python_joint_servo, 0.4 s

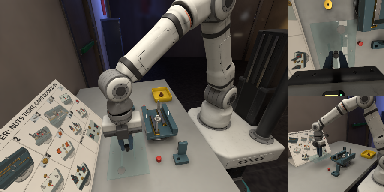R joints -23 19 104 0 58 -67, 517 195 105, -1 0 -100, -100 1 1, 17. Torso joints 380. Base. Camera 481 508 474, -9 -86 -51, -99 14 -6
arm.servo_j([-0.400, 0.331, 1.810, 0.005, 1.004, -1.161])
arm.gripper.move(0.017)
torso.move(0.380)
base.move(0.000, 0.000, 0.000)

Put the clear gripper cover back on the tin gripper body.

arm.servo_j([-0.355, 0.156, 1.834, 0.004, 1.156, -1.205])
arm.gripper.move(0.000)
